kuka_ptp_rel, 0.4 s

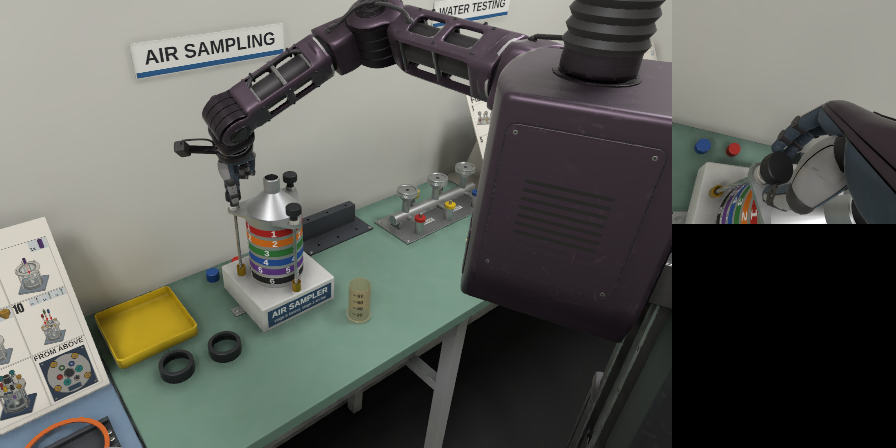R joints 98 23 -122 82 68 -77 118, 592 -156 1026, -2 2 -100, 61 -79 -3, 30, tips 8 17 104, 20 58 106, 6 60 105, -8 35 47, -18 35 43. Torso joints 785. Base. Camera 47 478 1487, 39 -75 -54, -88 -47 1

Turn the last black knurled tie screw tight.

PTP_REL {A1 0.83, A2 -0.16, A3 -0.74, A4 0.18, A5 0.78, A6 0.31, A7 0.02}
GRIP(37.5)
SET_thumb({thumb_x 2.4, thumb_y 1.4, thumb_z -0.1})
SET_index({index_x -1.3, index_y -1.2, index_z -0.2})
SET_middle({middle_x -0.1, middle_y -1.3, middle_z -0.1})
SET_ring({ring_x 0.0, ring_y -1.2, ring_z 5.2})
SET_little({little_x 0.5, little_y -2.6, little_z 5.2})
SET_torso({t1 1.0})
